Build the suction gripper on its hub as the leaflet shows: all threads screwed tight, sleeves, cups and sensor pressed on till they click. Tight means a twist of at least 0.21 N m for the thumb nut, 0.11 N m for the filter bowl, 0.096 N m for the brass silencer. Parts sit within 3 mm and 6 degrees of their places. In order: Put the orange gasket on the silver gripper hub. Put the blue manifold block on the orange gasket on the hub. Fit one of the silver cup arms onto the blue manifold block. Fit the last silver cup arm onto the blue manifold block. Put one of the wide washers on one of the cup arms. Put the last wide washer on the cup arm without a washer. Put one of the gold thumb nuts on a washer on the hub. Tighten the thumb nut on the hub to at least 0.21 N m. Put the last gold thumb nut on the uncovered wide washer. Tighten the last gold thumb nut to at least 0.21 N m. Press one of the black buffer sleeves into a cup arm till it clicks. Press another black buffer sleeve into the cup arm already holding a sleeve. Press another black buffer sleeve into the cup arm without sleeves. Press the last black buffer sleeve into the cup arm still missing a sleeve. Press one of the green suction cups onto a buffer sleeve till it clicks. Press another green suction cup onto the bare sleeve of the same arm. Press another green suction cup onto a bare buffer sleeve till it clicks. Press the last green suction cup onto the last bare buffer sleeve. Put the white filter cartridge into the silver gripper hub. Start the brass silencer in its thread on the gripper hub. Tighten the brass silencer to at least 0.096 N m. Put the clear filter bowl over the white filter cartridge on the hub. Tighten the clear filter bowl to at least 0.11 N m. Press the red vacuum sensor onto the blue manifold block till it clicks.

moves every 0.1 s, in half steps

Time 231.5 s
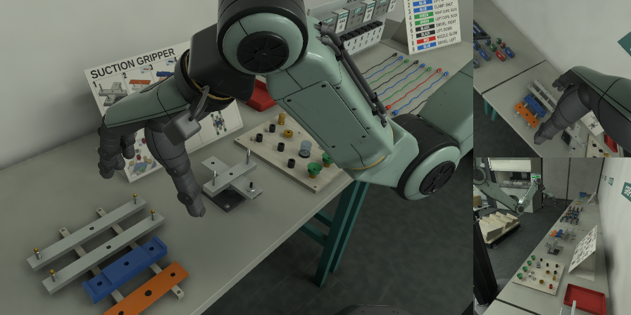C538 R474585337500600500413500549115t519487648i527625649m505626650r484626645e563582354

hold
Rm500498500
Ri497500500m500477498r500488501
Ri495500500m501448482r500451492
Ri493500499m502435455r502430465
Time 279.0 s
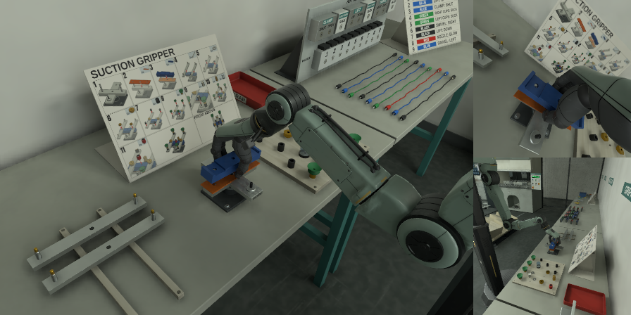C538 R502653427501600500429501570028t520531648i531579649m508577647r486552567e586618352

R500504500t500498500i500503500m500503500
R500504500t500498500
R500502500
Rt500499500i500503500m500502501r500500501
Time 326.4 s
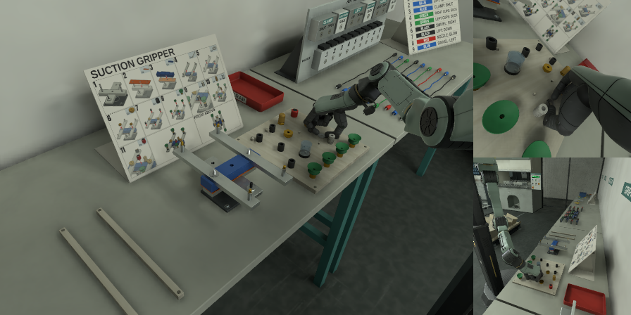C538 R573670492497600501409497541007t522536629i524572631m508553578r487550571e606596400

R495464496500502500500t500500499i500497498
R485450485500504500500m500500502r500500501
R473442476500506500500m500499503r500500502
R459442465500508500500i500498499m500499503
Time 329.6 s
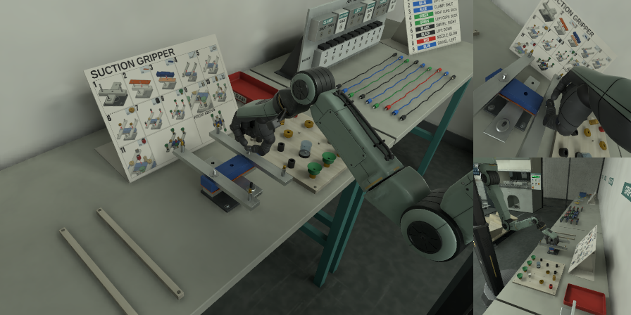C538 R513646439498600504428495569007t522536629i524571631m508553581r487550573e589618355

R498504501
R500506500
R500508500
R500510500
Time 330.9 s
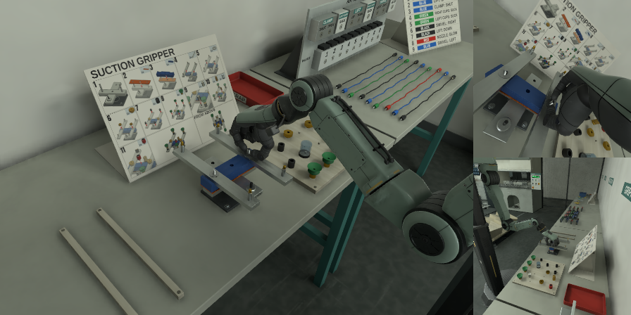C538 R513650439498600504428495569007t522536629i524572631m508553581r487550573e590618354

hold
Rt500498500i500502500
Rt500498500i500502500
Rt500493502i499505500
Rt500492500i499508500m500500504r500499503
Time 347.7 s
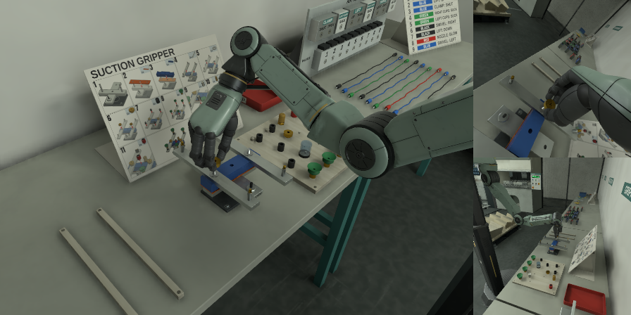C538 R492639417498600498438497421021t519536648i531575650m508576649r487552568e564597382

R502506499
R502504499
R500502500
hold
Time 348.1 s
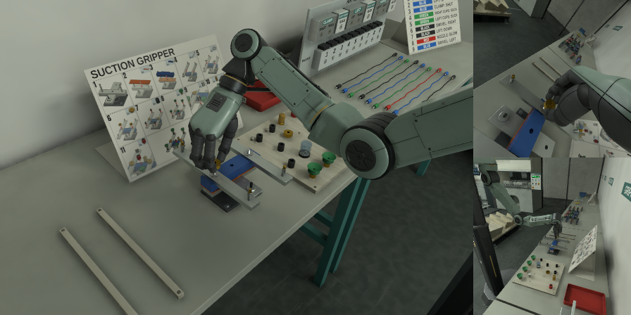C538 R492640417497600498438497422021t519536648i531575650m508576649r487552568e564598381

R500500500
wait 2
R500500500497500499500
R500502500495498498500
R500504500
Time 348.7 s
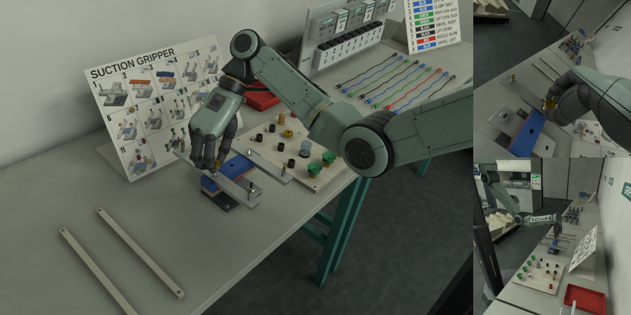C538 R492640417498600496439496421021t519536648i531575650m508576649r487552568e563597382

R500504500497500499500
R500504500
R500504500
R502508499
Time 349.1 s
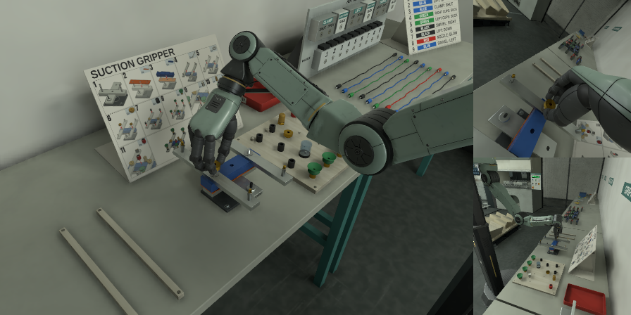C538 R492641417498600495439495421021t519536648i531575650m508576649r487552568e563596383

R500510500502506499500
R500508500502534499500
R501504497500566500500
R502500499501580502500
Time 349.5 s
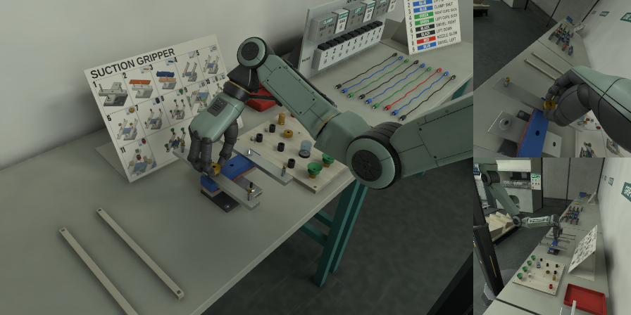C538 R492643417498600496420496440021t519536648i531575650m508576649r487552568e569603377

R502500499501584502500
R502500499501584502500t503510498i499493498
R501500497500580500500
R501500497500576500500
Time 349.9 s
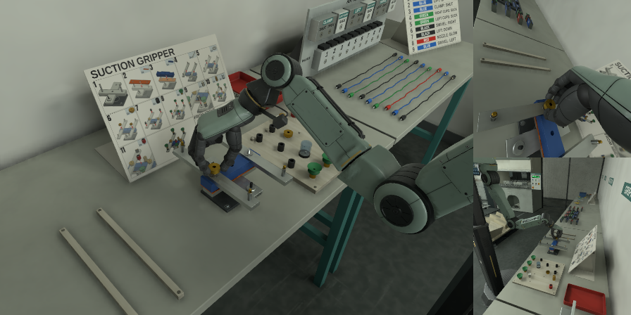C538 R492643417496600497400496498021t519536648i531574650m508576649r487552568e579613363

R501500497503572501500
R501500497503568501500
R499500498500568500500
R499500498500566500500
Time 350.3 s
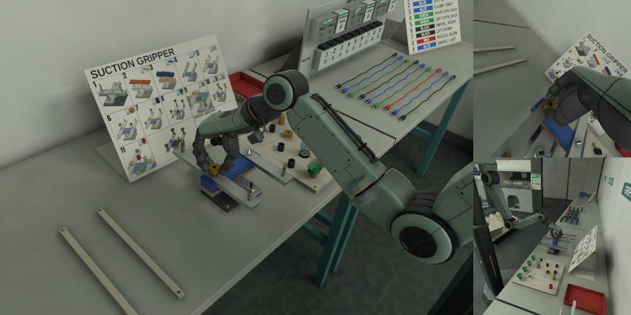C538 R492643416495600500410495543020t519536648i531574650m508576649r487552568e584617352

R499500498502566499500
R499500498502566499500
R499500498502566499500
R499500498502568499500
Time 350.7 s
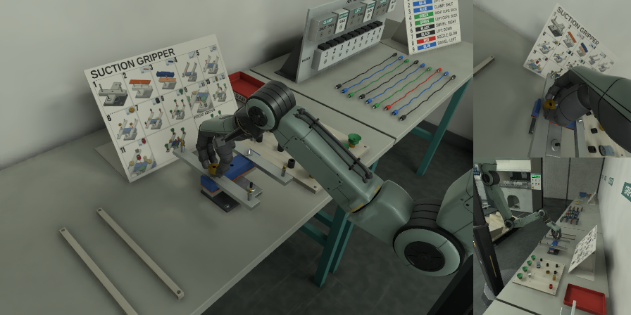C538 R492643416495600502448495585020t519536648i531574650m508576649r487552568e582618348

R499500498501570497500
R497500499501574497500
R497500499501578497500
R497500499499580498500
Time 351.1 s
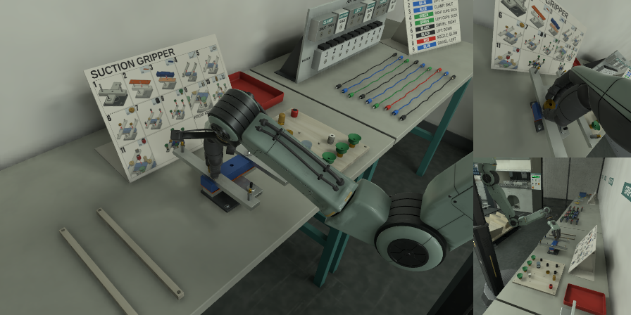C538 R492643416497600504493495600020t519535648i531574650m508576649r487552568e571614348

R497500499499582498500
R497500499501574497500
R497500499501542497500
hold
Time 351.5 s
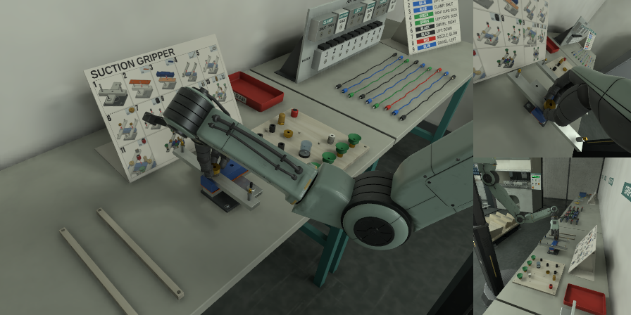C538 R492643416500600506548495588020t519536648i531574650m508576649r487552568e558607352

hold
Rm500496499
Rt501504499i499497499m500498499
Rt499500500i500501500m500500499
Rt500499500m500501500
Rt500499500i500501500
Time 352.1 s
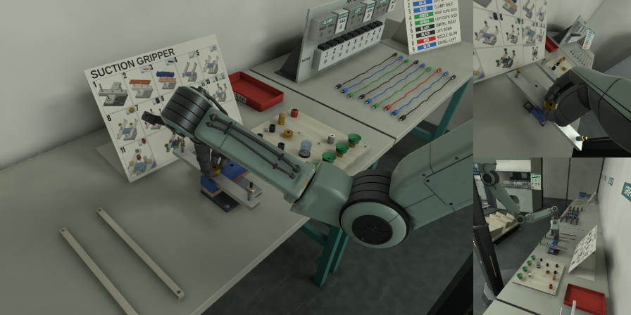C538 R492643416500600505548495587024t519534648i531576650m508577649r487552568e558607352

Rt500499500m500501500
Rt500498500i500502500m500502500
Rt500496500i500504500m500504500
Rm500504500
Rt501499500i500504500m500502500r500498503
Rt501500500r500497507
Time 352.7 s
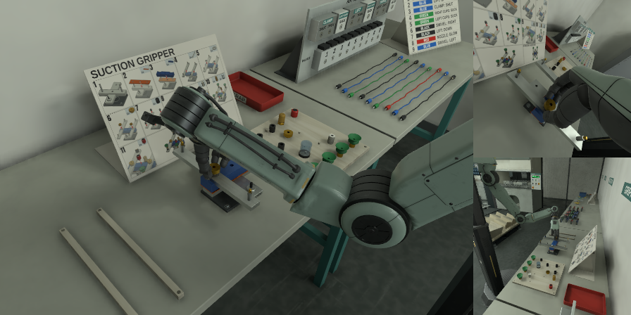C538 R491643416501600505548495587031t518530648i531580650m508582649r487552568e558607352

R500500500500474500500i499502500r500497508
R502498499500440500500r500498507
R504498500500422500500r500499505
R504498500500418500500
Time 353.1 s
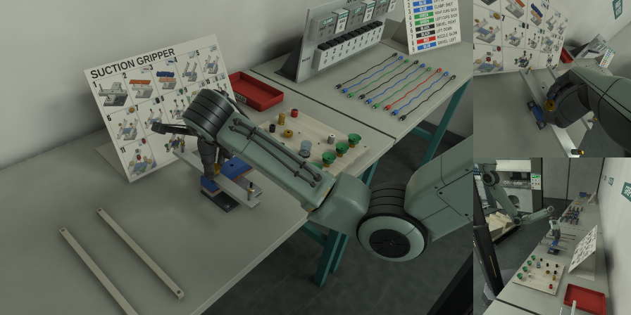C538 R491643416499600505513495599032t519531648i531582650m508582649r487548578e567612349

R504500500501420502500r500500502
R503502501501426502500
R500500500499430503500
R500500500499432503500
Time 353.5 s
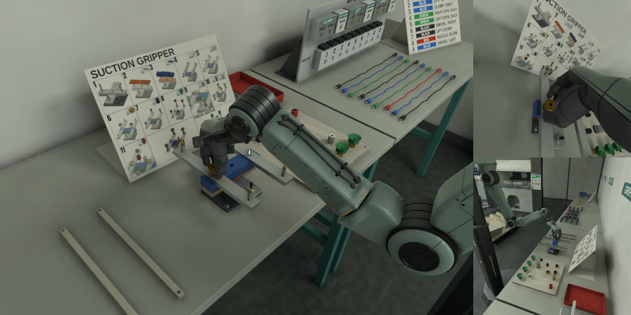C538 R492643416497600503457496590032t519531648i530582650m508582649r487548579e580617348

R503500501501434502500
R503500501500434500500
R501500502498434501500
R499500503498434501500
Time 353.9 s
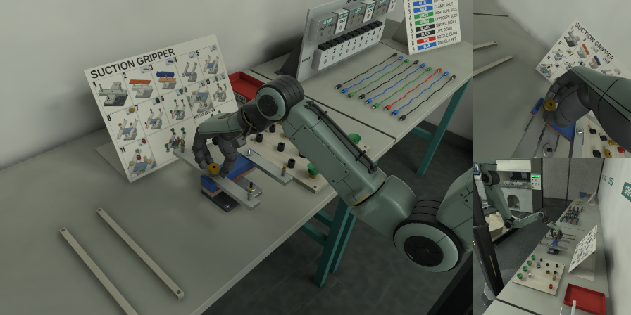C538 R492643416496600501419496558032t519531648i530582650m508582649r487548579e584618351

R501500502498434501500
R501500502498432501500
R501498502498428501500
R501500502498426501500
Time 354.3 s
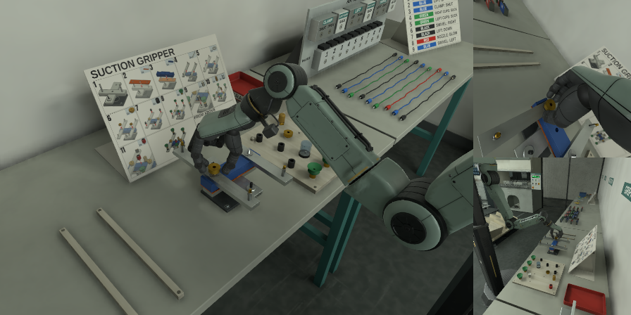C538 R492643416496600499401496516032t519531648i530582650m508582649r487548579e581615360

R499500503498422501500t500503500i500496499m500497500
R499500503498418501500t500506500i500494499m500494500
R499498503497422499500i500495500m500496500
R501498502497440499500i500497500m500496500
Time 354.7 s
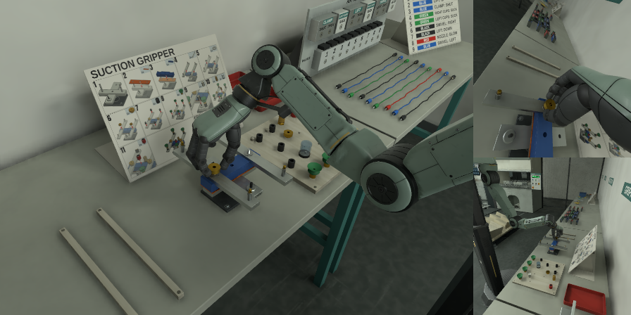C538 R492643417497600497412495452024t520534649i531577650m508577650r487548579e572606374

Rt500498500i500497500m500501500
R501498497499526498500t500503500i500499500m500499500
R501498497500568500500t500507498i500497499m500498499r500500498
R503500496500582500500t501513497i499496499m500495499r500500496
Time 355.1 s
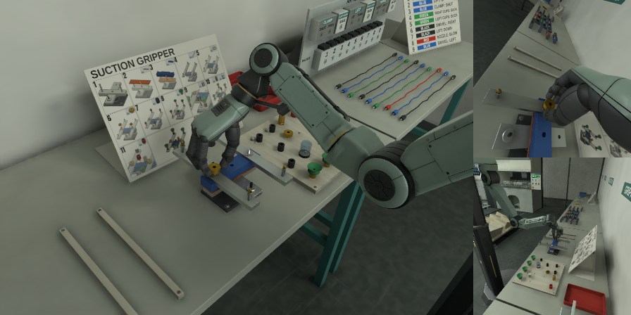C538 R492643417497600496407496464023t519534649i531576650m508577650r487548579e574608371

R503500496500582500500m500495498
R499500498500578500500i499495499m500493498r500500496
R499500498503572501500r500500497
R499500498503570501500t502510498r500500497
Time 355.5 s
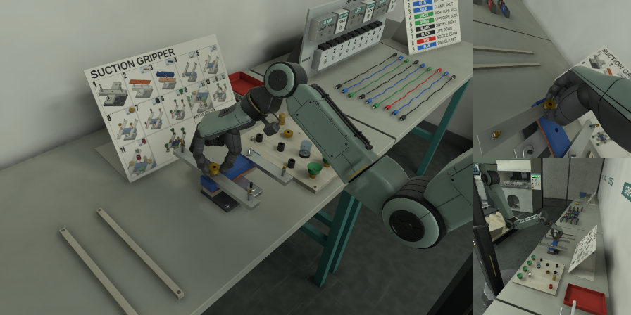C538 R492643416495600499402496522021t519536648i531576650m508576650r487548574e582616357

R499500498500568500500r500501497
R499500498500568500500
R499500498502566499500r500501497
R499500498502566499500
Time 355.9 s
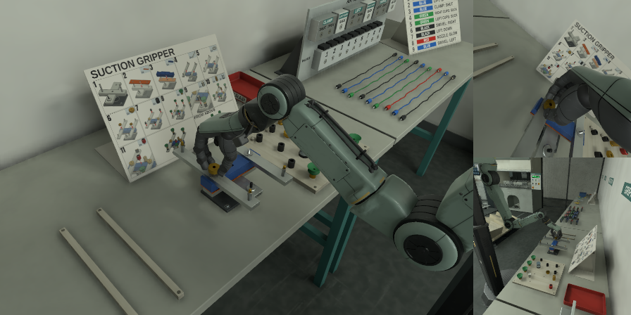C538 R492643416495600501426496567021t519536649i531575650m508576650r487549571e584618350

R499500498502566499500t502511497r500501497
R499500498502568499500
R497500499502570499500
R497500499501572497500t502510497r499502499
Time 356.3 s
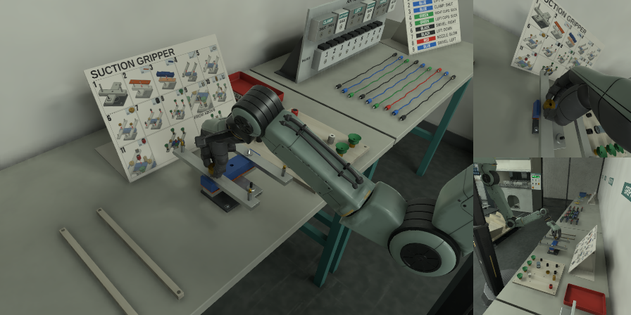C538 R492643416496600503463495593021t519536649i531576650m508576650r487550568e578617347

R497500499499576498500
R497500499499580498500
R497500499501582497500t502508498i499496499m499496498
R497500499501568497500t501503499i500499499m500498499
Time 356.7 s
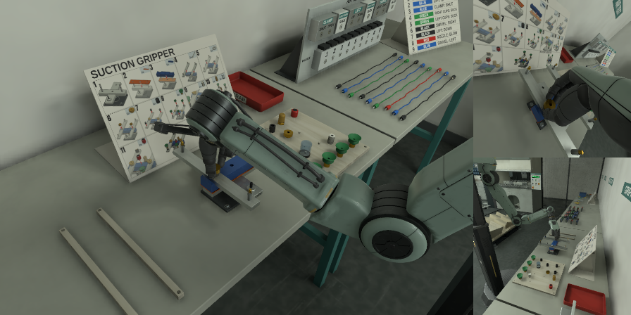C538 R492643416499600505528495596021t519536648i531575650m508576650r486552567e564611350

R498498501499546498500t500501500i500501500m500501500r500499500
R500498500499524498500t500499500
Ri500501500m500501500
Rt501499500i500502500m500501500
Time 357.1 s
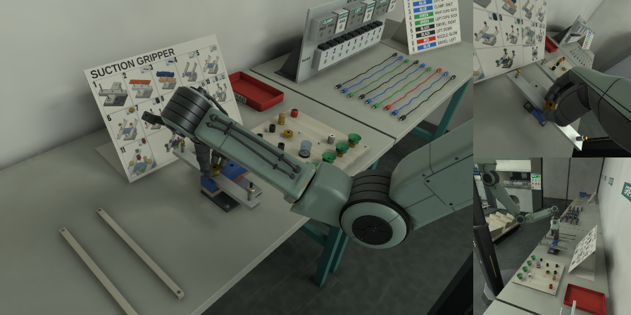C538 R492643416500600506548495587024t519534648i531577650m508578650r486551567e558607352

Rt501498500i500503500m500503500
Rt500496500i500505500m500504500
Rt500497500r500500501
R500500500500492500500r501498506
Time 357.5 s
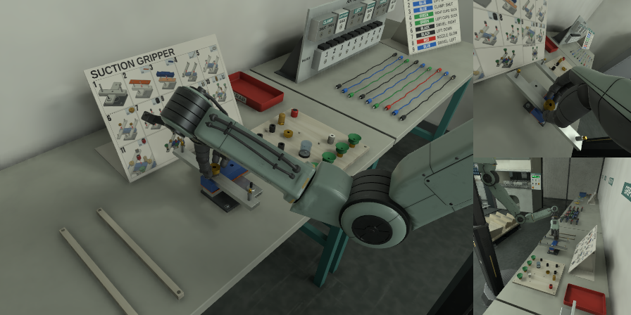C538 R492643416501600505548495587032t519531648i531581650m508581650r486551567e558607352

R500500500500460500500r501498509
R502502499498430501500r501497508
R504500500498418501500r500499506
R504498500501418502500r500500504
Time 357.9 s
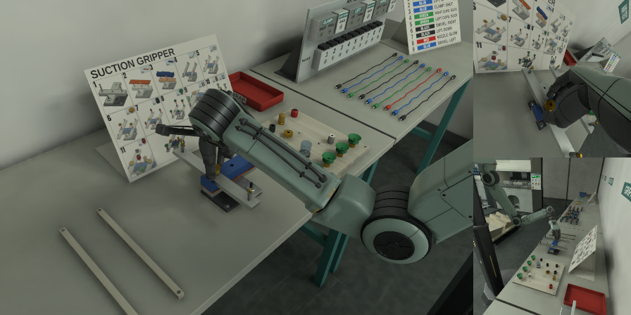C538 R491643416499600504514496599032t519530648i531582650m508582650r487548576e569613349

R503500501501422502500
R500502500501426502500
R500500500501432502500
R502500499501432502500
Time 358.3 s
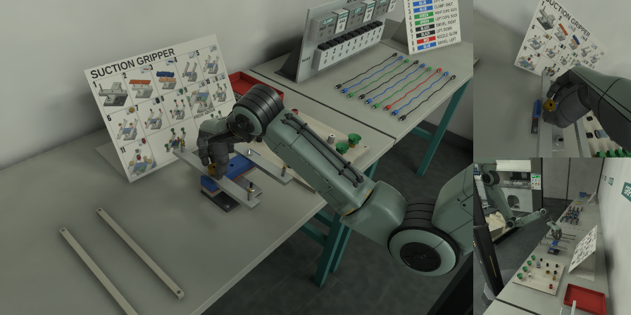C538 R492643416497600503452496588033t519530648i531582650m508582650r487549579e581617348

R503500501499432503500
R503500501498434501500
R501498502498434501500
R499500503498434501500
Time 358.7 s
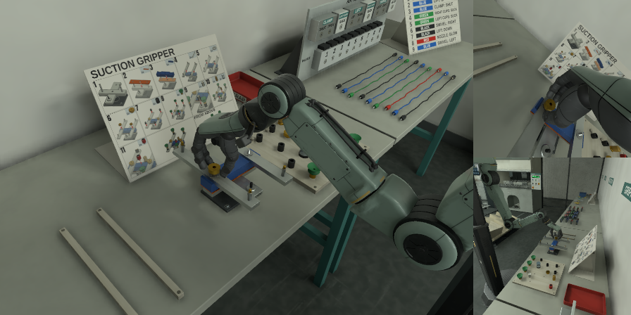C538 R492643416496600501415496553033t519530648i531582650m508582650r487549579e584617351

R499500503498432501500
R501500502498430501500
R501498502498426501500
R498498501498424501500t500501500i500499500m500498500
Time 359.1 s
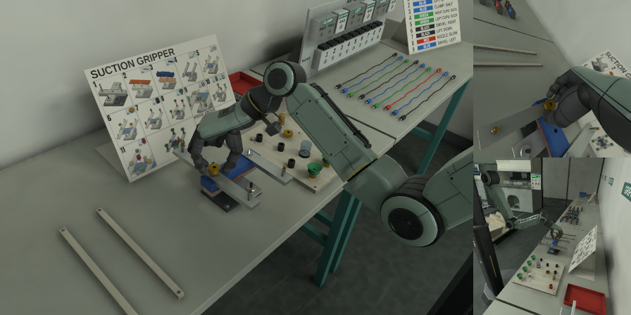C538 R492643416496600499400496503033t519530648i531582650m508582650r487549579e580614361

R498500501498420501500t500504500i500496500m500495500
R499500503498416501500t500508500i500492500m500495500
R499498503498426501500t500504500i500495500m500495500
R500496500497448499500t500499500i500495500m500495500
